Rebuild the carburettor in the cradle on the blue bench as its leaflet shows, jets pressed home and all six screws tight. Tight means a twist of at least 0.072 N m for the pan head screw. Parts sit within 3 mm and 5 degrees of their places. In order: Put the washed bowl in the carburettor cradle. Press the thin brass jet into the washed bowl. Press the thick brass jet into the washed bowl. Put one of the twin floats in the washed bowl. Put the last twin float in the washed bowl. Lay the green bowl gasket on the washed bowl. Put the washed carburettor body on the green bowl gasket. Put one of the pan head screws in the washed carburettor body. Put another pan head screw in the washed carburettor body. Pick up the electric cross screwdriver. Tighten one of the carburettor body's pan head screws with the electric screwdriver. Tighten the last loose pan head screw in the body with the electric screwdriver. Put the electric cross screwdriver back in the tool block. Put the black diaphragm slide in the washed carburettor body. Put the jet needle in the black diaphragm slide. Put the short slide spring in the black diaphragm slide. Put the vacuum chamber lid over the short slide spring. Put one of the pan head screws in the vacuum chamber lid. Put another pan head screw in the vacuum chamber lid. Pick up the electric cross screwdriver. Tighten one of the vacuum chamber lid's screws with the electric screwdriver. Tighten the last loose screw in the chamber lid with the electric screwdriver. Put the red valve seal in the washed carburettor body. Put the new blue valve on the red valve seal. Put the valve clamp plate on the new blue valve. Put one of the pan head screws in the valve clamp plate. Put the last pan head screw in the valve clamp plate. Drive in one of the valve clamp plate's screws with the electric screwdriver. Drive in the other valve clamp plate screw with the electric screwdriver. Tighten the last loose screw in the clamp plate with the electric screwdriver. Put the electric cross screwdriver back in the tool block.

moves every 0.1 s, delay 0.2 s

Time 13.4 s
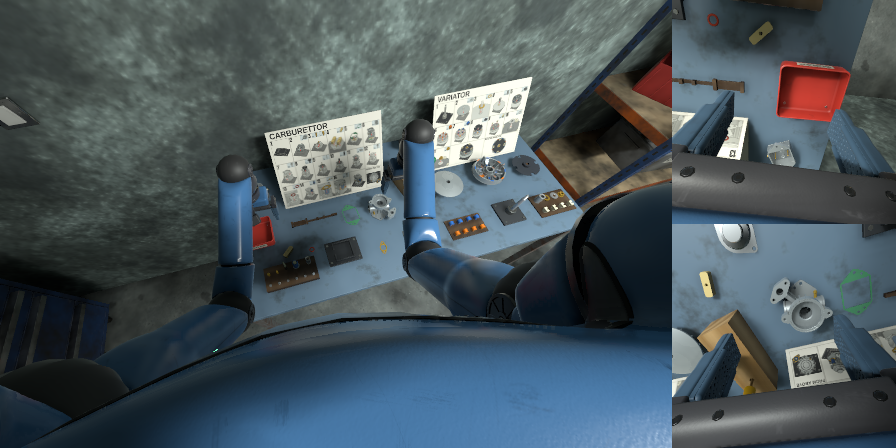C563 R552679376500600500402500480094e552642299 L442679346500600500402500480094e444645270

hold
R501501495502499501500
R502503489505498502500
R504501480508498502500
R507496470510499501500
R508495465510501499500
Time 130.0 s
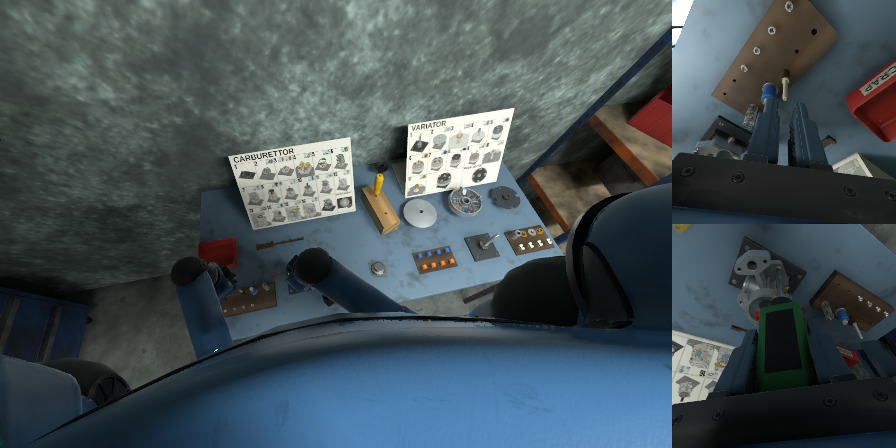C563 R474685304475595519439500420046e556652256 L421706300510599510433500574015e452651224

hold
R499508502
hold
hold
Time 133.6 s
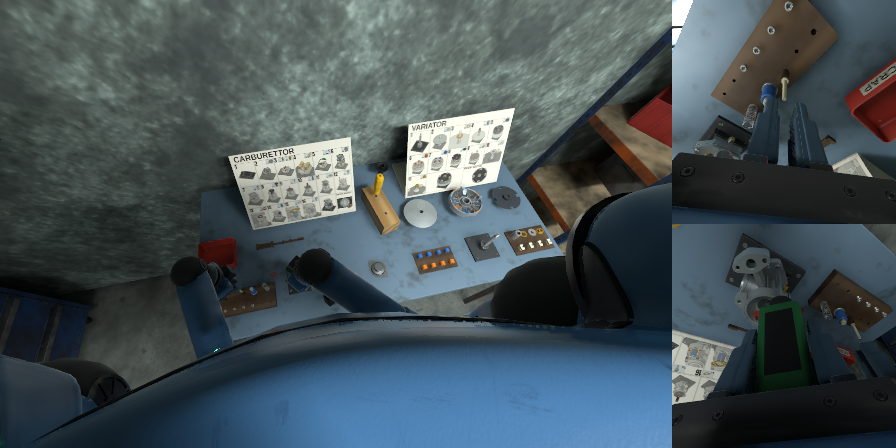C563 R474686304473594519441499419046e557652255 L421706300510599510433500574015e452651224

hold
hold
hold
R501503500501500499500
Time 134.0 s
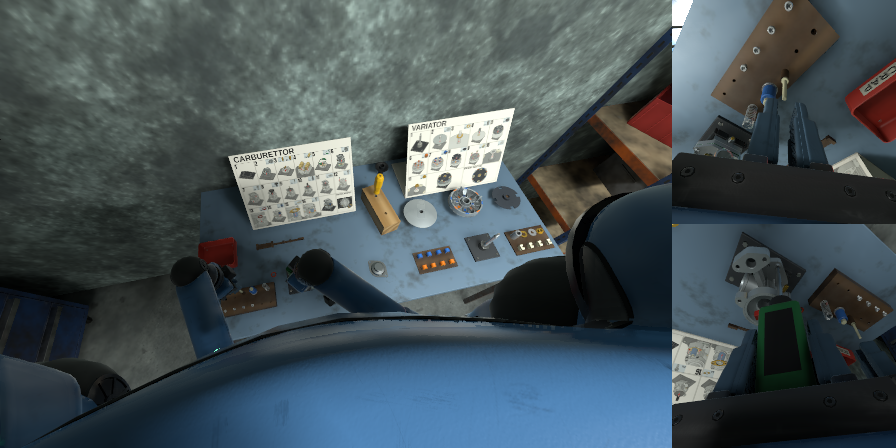C563 R474686304473594519441499419046e557652255 L421706300510599510433500574015e452651224

R501500500501496500500 L500500500
R500499500501491499500
R500498500501488499500
R500496500501492500500
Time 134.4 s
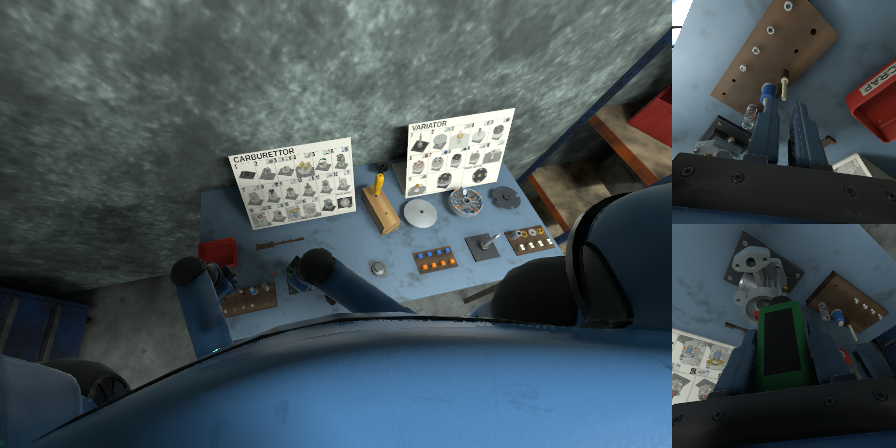C563 R474686303472594517448500415046e557652254 L421706300510599510433500574015e452651223

R501494500
R501494500
R500493500
R500487500
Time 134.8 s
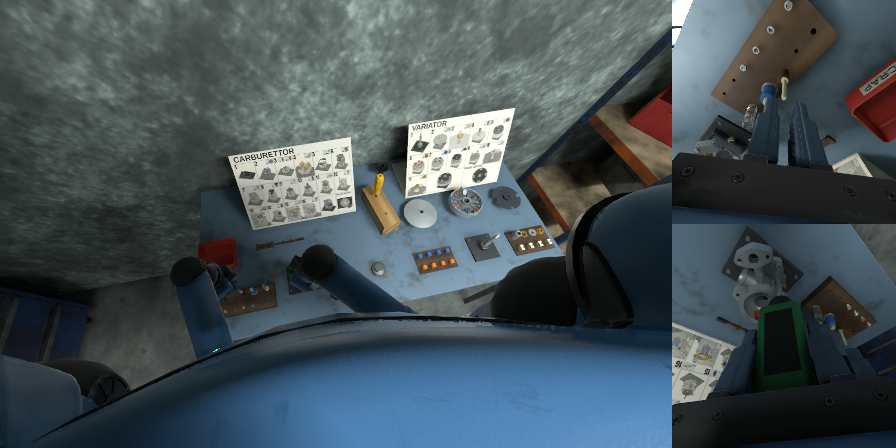C563 R474685304470594516454500411046e557652254 L421706300510599510433500574015e452651223

R500480501
R500476501
R501475500
R500474500
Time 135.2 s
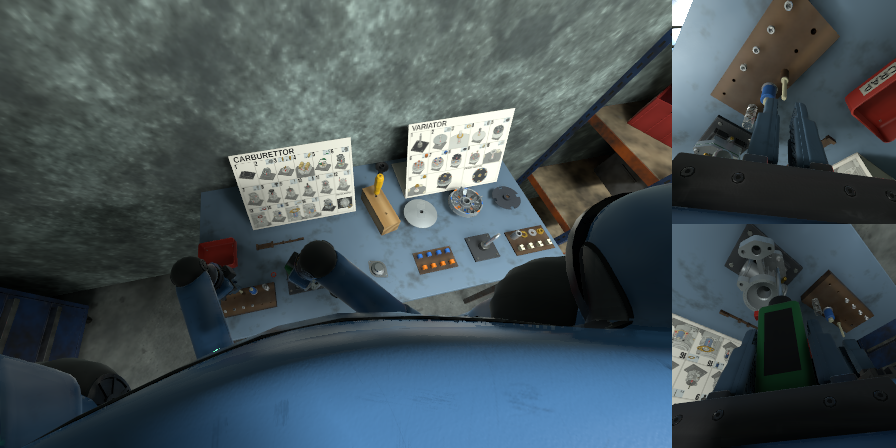C563 R474678304470594516454500411046e555652255 L421706300510599510433500574015e452651223

R500475502500499500500
R498482511500495500500
R496490521500490500500
R494495527500487499500
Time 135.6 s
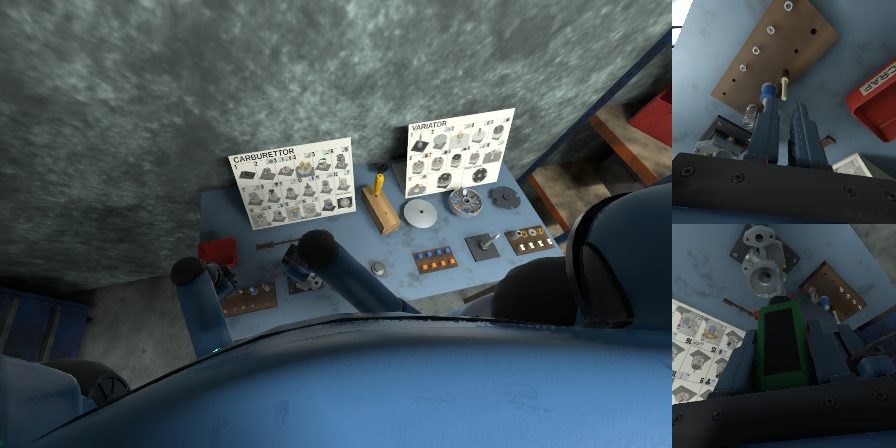C563 R474667306470594515457500410046e549652259 L421706300510599510433500574015e452651223

R493498529500485500500
R494500529500485500500
R495502527500487500500
R497510518501491501500
